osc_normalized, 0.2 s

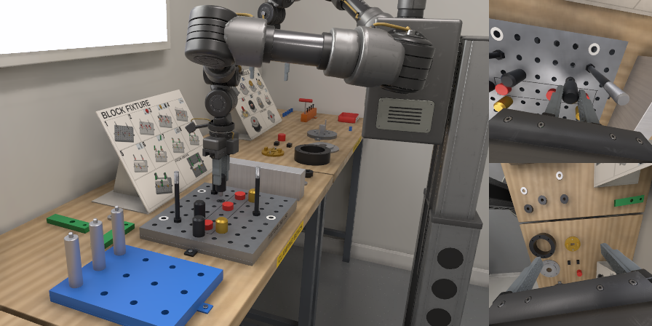R 471 -331 311, 0 0 -100, 100 3 0, 110. L 485 149 96, 0 0 -100, -21 -98 0, 28. Base. Camera 131 1215 514, 25 -92 -32, -96 -27 3

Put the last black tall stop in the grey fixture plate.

[0.000, 0.000, 0.000, 0.000, 0.000, 0.000, -1.00, 0.001, 0.001, -0.014, 0.000, 0.000, 0.000, 0.71, 0.000, 0.000, 0.000]
